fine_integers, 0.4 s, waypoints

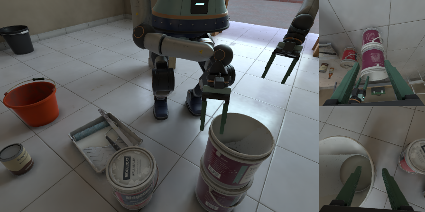R 540 -47 404, 44 -13 -89, -48 -87 -12, 50. L 367 265 470, 42 -48 -77, 75 66 0, 60. Camera 916 -275 819, -77 11 -62, 14 99 0
54026,-4720,40414,29392,-7996,7457,4965,36732,26481,47008,10275,22650,-3637,6041

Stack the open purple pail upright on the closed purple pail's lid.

49488,-5556,46715,29776,-6309,8162,4965,36732,26492,47015,10274,22654,-3633,6041
